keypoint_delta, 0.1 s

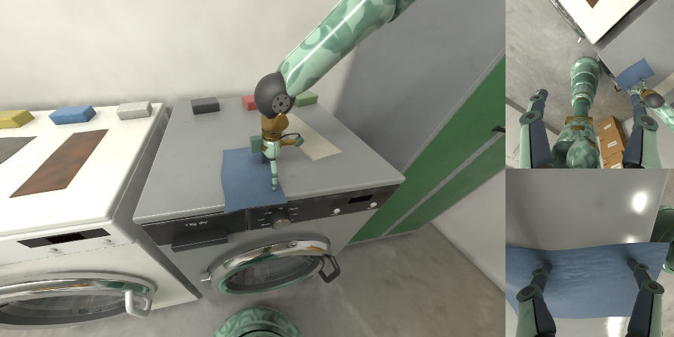R 36 273 277, 0 100 -1, 21 -1 -98, 79, tips 0 -46 96, 0 44 97. L -248 -123 130, 0 100 0, 57 0 82, 83, tips 0 50 96, 0 -49 97. Head -55 43. Camera 284, 0 68 73, 100 0 0

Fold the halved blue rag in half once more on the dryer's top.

R502491494498497501496502510t500502501i500498501 L500500500500500501500500501
